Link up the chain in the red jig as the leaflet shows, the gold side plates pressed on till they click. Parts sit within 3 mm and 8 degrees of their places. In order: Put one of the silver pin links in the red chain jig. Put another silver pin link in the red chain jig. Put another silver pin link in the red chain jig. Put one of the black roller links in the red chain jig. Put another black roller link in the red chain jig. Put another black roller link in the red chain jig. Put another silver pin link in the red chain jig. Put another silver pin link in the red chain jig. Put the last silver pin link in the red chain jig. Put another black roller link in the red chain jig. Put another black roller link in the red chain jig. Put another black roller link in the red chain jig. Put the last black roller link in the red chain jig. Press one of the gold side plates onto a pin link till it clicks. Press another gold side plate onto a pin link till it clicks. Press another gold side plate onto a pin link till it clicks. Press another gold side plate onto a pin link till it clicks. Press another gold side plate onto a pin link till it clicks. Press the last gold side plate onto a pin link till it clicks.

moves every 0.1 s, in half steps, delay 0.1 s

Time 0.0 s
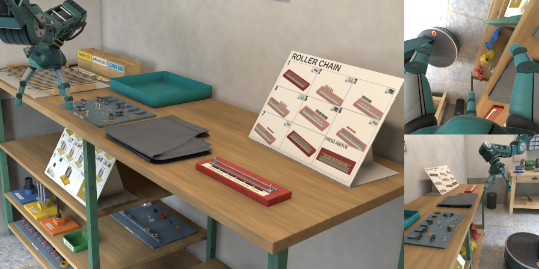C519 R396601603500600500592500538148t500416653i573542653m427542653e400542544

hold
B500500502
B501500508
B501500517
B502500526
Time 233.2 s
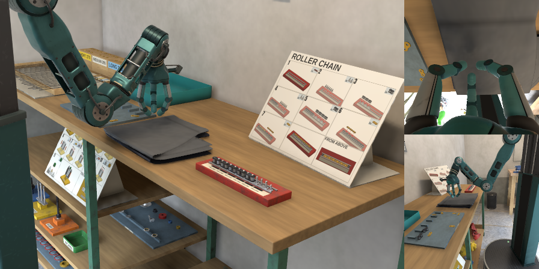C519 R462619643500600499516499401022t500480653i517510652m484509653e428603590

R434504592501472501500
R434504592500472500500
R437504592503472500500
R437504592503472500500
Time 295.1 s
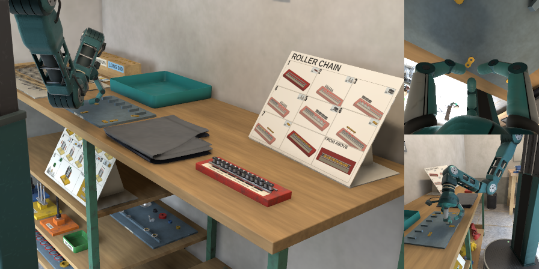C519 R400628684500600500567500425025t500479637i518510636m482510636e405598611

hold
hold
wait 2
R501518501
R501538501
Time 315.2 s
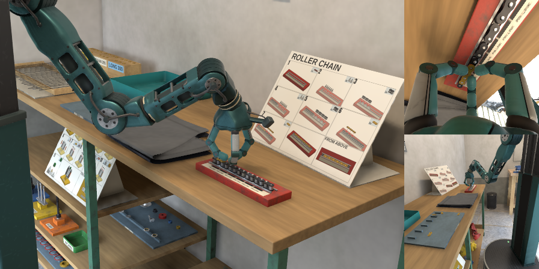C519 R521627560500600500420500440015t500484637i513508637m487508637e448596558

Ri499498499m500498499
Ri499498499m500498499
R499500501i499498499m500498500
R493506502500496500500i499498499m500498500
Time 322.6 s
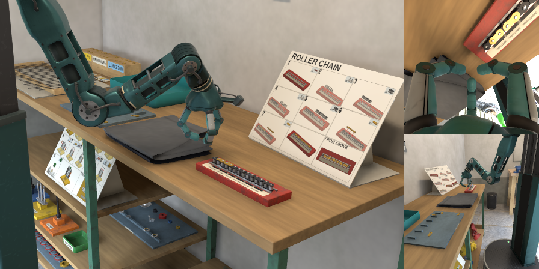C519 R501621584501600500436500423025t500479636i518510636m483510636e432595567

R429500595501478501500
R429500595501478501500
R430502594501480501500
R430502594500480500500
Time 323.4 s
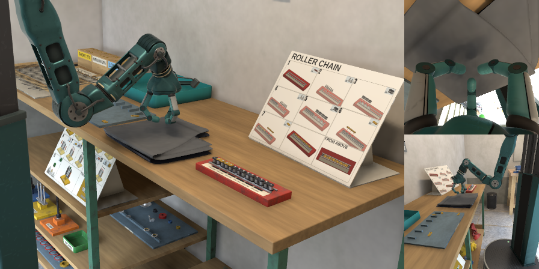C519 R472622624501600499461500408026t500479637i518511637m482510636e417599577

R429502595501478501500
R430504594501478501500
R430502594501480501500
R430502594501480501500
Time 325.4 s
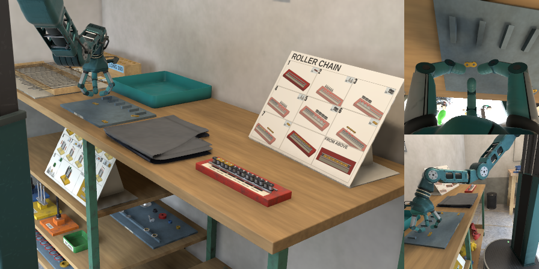C519 R404628713500600499528499404026t500479637i518511637m482510636e404572630

hold
hold
hold
hold
hold
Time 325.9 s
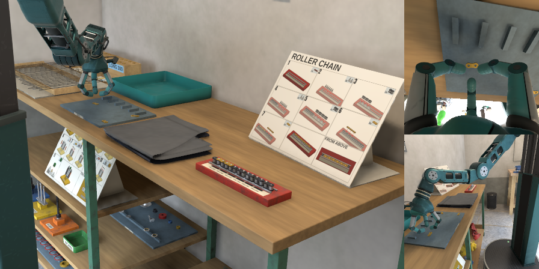C519 R404628714500600500529500404026t500479637i518511637m482510636e404571631

R500518500500498500500
R500536500
R501540499
R501532501
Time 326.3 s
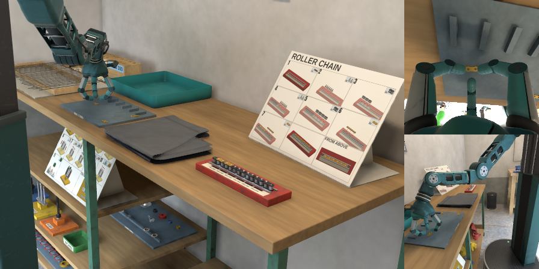C519 R404633713500600500529500404026t500479637i518511637m482510636e404571631

R500520500
R500508500
hold
hold
Rt500503500i498499500m502499500
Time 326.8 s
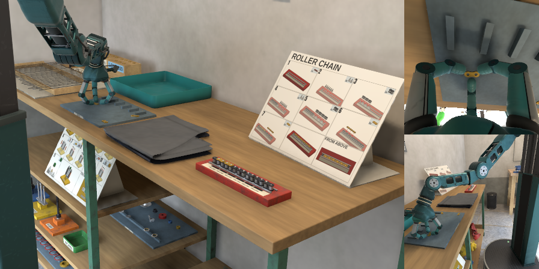C519 R404636714500600500529500404026t500479637i518511637m482510636e404571631

Rt500505500i496497500m504497500
hold
Rt500504500i496497500m504498500
Rt500504500i496497500m504498500
Rt500501500i496498500m502499500
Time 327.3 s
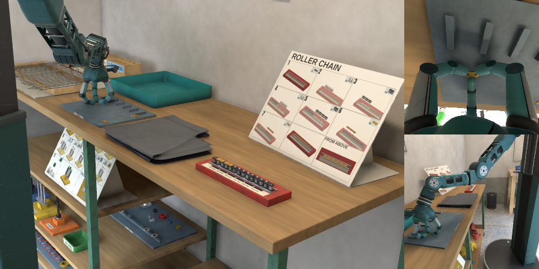C519 R404636713500600500529500404017t500484636i514508636m486508636e404571631

Rt500500499i498499499m502499499
Rt500501498i497499497m503498497
R500496500
R500488500m503498498
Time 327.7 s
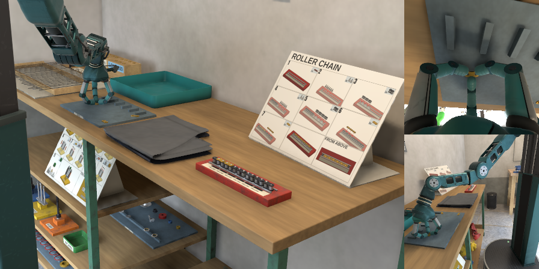C519 R404636713500600500529500404016t500484636i514508637m486508637e404571631

R503478500
R507474496
R524476484
R545484471
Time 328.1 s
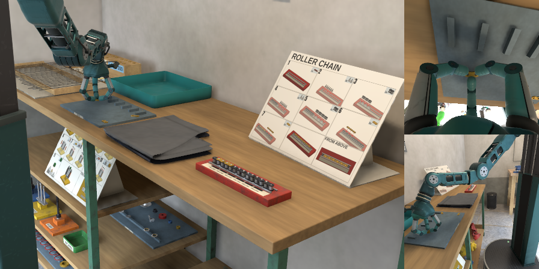C519 R405632713500600500529500404016t500484636i514508636m486508637e405572630

R568488455499502501500
R585490446
R590492440500502500500
R590492440499502499500
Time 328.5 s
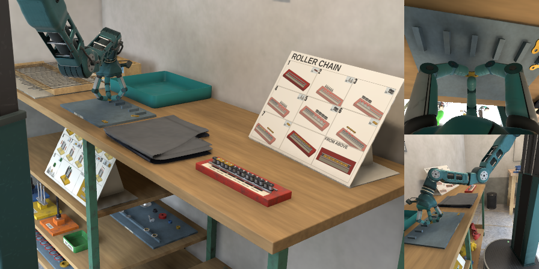C519 R420629703500600500528501404016t500485636i514508636m486508637e410578623

R589494438
R589494438497502500500
R586490439500504500500
R585484437i498499499
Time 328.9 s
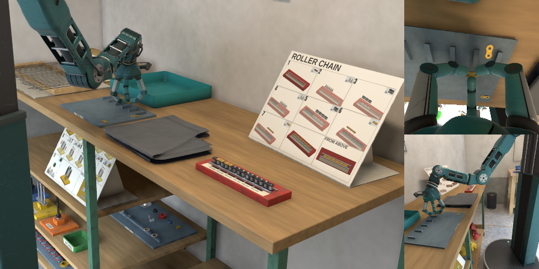C519 R439628690500600500527500404016t500485636i513508636m486508637e418584614

R585480434
R582478434497502500500t500501500m504498497
R579486432t500501500
R578496430t499500500
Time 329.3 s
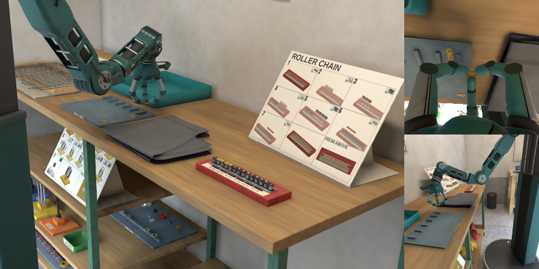C519 R456624677500600500525500403016t500485636i514508636m486508637e425586607

R576500429500502500500
R573500429500504500500
R570500426
R569500425
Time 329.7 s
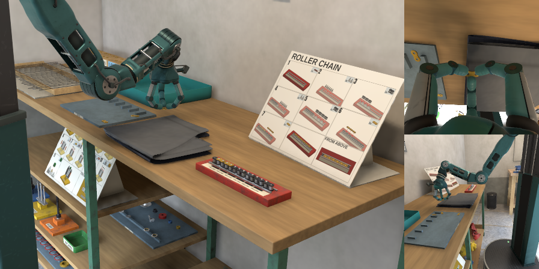C519 R472624662500600501524501403016t500484636i514508636m486508636e432587600

R566500422499502499500
R565500421
R562500418499502501500
R560500416499502501500
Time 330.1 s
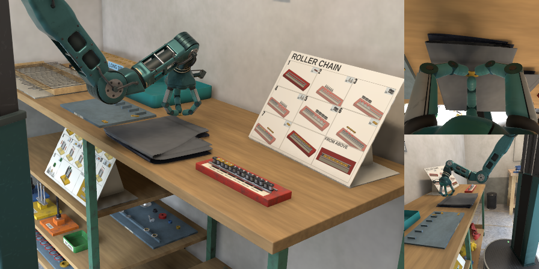C519 R486624645500600500523500403016t500484636i514508637m486508636e437588593

R556500415500504500500
R555500414
R552500411499502499500i497499498
R550500410i497499498
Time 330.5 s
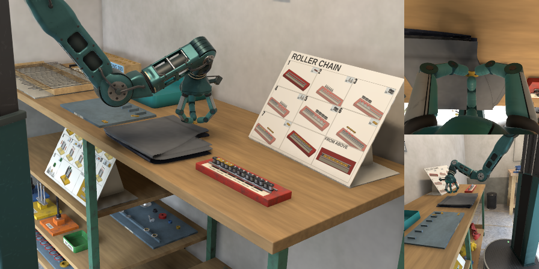C519 R498624627500600501521501402016t500484636i514508637m486508636e443587585

R547500407499502501500i497499498
R546500406499502501500i497499498
R544500404499502499500i497499498
R542500404499502499500i497499498
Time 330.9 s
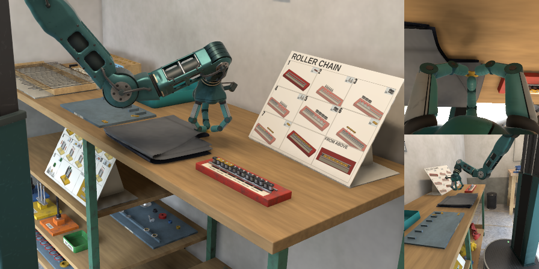C519 R508624607500600500519500402016t500484636i514508636m486508636e449585577

R539498401500504500500i497499498
R539498401i497499498
R537500400i497499498
R537500400499502499500i497499498
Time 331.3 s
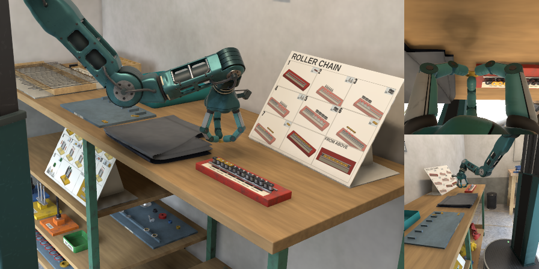C519 R516624587500600501517501402016t500484636i514508636m486508636e454582568

R536500399i497499498
R534500400497502500500i497499498
R530506410i497499498
R524514426500502500500i497499498
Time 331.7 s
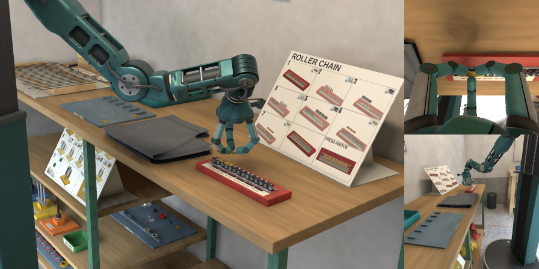C519 R523624566500600500516500401016t500484636i514508636m486508636e461575558

R516514449i497499498
R509508470i497499498
R504504487i497499498
R500502497i497499498
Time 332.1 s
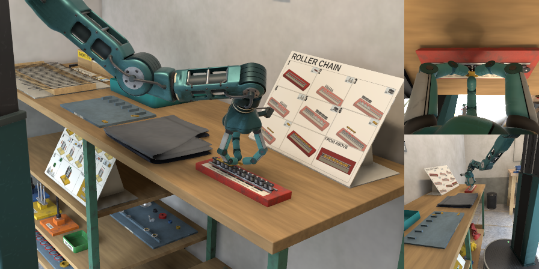C519 R527626556500600501516501401016t500484636i514508636m486508636e465570552

R499500501499500499500i497499498
Ri497499498
Ri497499498
Ri497499498
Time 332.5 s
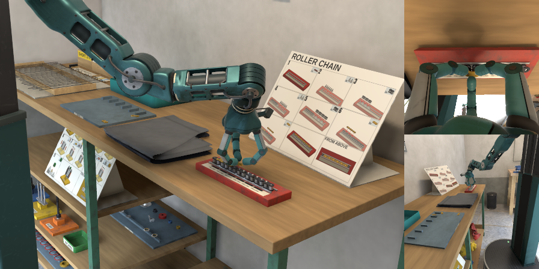C519 R526627556500600500516500401016t500484636i514508636m486508636e464570552

Ri497499498
Ri497499498
Ri497499498
Ri497499498
R500500500i497499498
R500506500500492500500i497499498
R499512499500484500500i497499498
R499512499
R500508500500496500500
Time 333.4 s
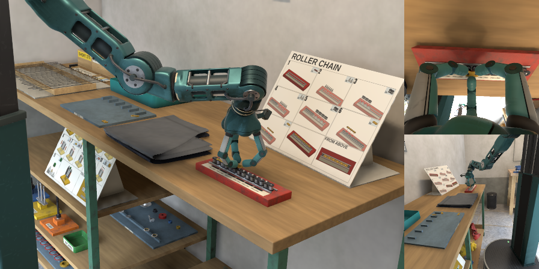C519 R526628556500600500522500403016t500484636i514508636m486508636e465569552

R500504500
R500502500
R500502500
R500504500
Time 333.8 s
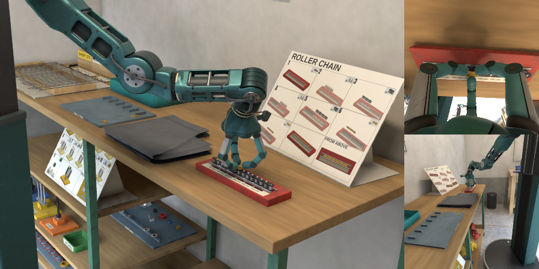C519 R526629556500600500523500403016t500484636i514508636m486508636e466569552

hold
Rm503497498
Rm503497498
Rm503497498
Rm503497498
Rm503497498
Rm503497498
Rm503497498
Rm503497498
R499502499m503497498
R497502497m503497498
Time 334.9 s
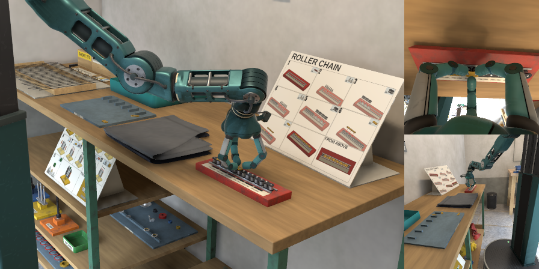C519 R526629556500600500523500403016t500484636i514508636m486508636e466569552

R497502500m503497498
R497502503i497499499m503497498
R500502506m503497498
R504502504m503497498
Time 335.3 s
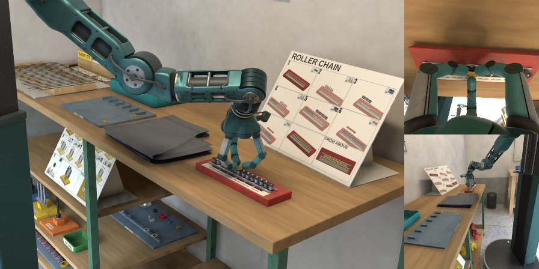C519 R526629556500600500523500403016t500484636i514508636m486508636e465569552

Rm503497498
R504502498i497499498m503497498
R504504496i497499498m503497498
R503504494i497499498m503497498
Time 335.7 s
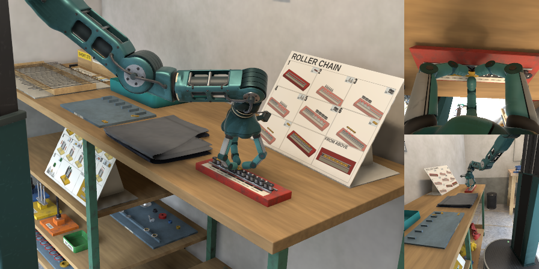C519 R526629556500600500523500403016t500484636i514508636m486508636e466568552

R498502496t500501499m503498499
R496502499
R497504500
R500502503
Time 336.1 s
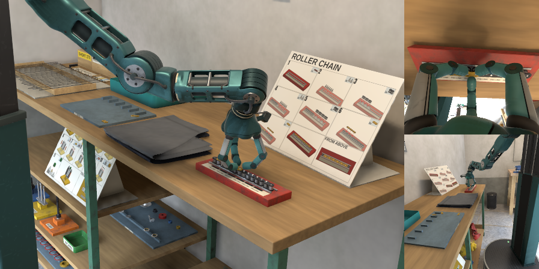C519 R526630556500600500523500403016t500484636i514508636m486508636e465569552

R500502503
hold
hold
Ri498499499
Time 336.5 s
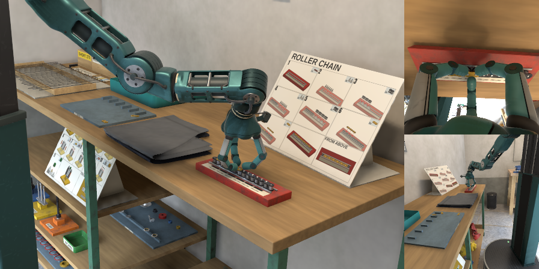C519 R526630556500600500523500403016t500484636i514508636m486508636e466569552

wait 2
Ri499499500m502499499
Rt500501500i499500500m501500500
Rt500499500i501501500m499501500
Rt500498500i502501500m498501500
Rt500497500i503502500m497502500
Rt500494500i505503500m495503500
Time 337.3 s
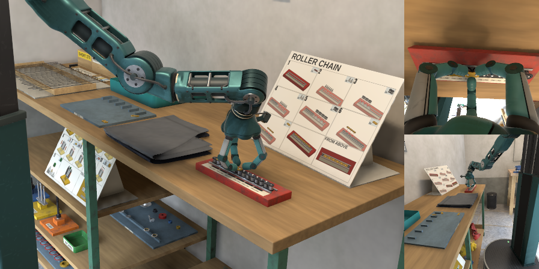C519 R526630556500600500523500403018t500483636i515508636m484509636e465569552

Rm496502500
hold
Rt500498501
hold
R500494500
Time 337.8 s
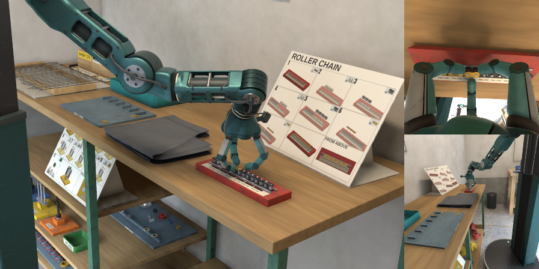C519 R526630556500600500523500403029t500477636i519511636m480511637e465569552

R500484500
R500474500
R500468500
R500472500
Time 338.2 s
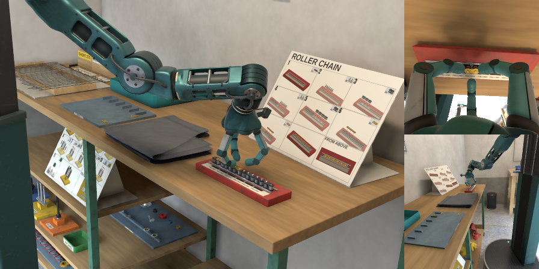C519 R526626556500600500523500403029t500477637i519511636m480511637e465569552

R500486500
hold
hold
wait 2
R492494520500506500500t500495500i505503501m496503500
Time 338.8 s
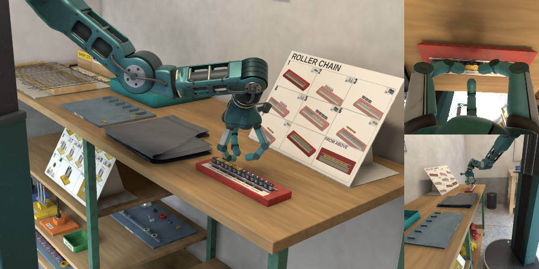C519 R526623556500600500523500403029t500477637i519511636m480511637e466569552

R483490541500514500500t500490501i510506502m491505502
R473490563500518500500t500487506i514508509m486508509
R469492576500520500500t500483515i512507513m486508515
R465494580500522500500t500484514i514508514m488507512
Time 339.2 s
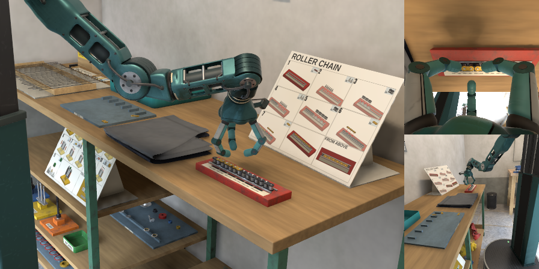C519 R523622563500600500515500401047t500468639i527516639m473516639e461574556

R465496580501522501500m491505508
R467498579501522501500
R467498579500522500500i502501501
R465498577500522500500
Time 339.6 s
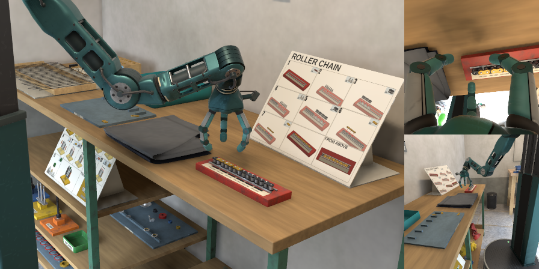C519 R516621580500600500499500400078t500453653i541524653m459524652e453583564

R465498577500522500500t500499500
R462498577500522500500
R462500577500522500500
R464500576500520500500
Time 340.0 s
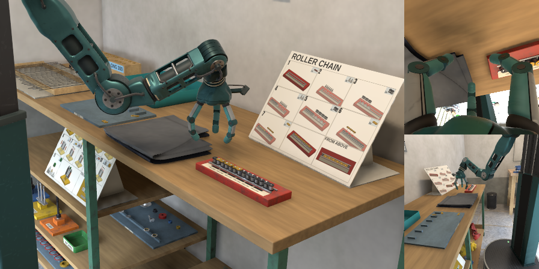C519 R509620596500600499483499402080t500452653i541524653m458524653e445588571

R462498574500520500500
R459500575501520501500
R459500575503518500500
R459500575501508499500
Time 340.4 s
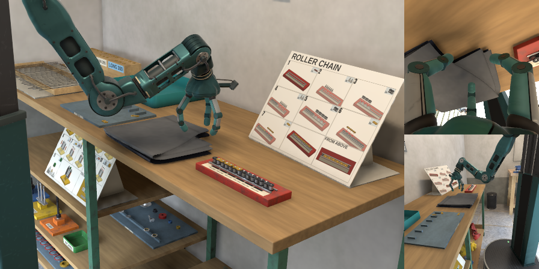C519 R501620612500600500468499405080t500452653i541524653m458524653e438591578

R458500573500498500500
R457500575500492500500
R455500573500488500500
R455500570500480500500
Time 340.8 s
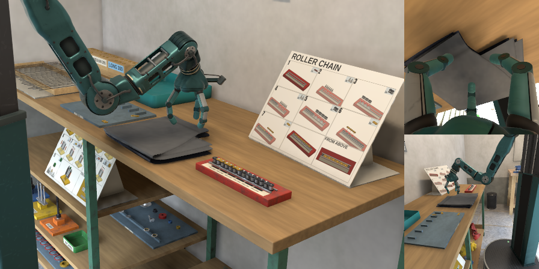C519 R492620628500600500467500406080t500452653i541524653m458524653e434592584

R455500570500472500500
R454500572501464501500
R452502570501460501500
R452502570501460501500
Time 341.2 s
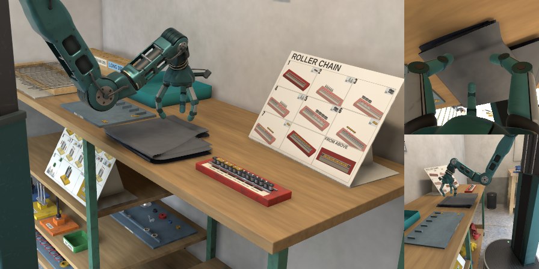C519 R482620643500600499485499401080t500452653i541524653m458524653e432591590

R451502569500460500500
R448502569500460500500
R449502568503460500500
R449502568503460500500
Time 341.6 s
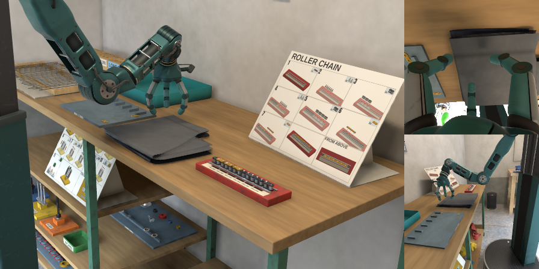C519 R472621657500600499514499401080t500452653i541524653m458524653e431589597

R449502565501462501500
R457502553503468500500
R467502540507476498500
R474502533507480498500
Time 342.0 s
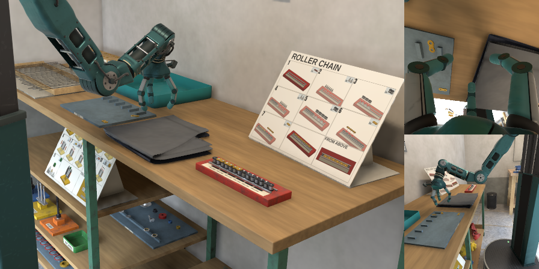C519 R461621670500600500540500408080t500452653i541524653m458524653e430585605

R474502530507482498500
R472502532507480498500
R472502532508480497500
R474502533508480497500
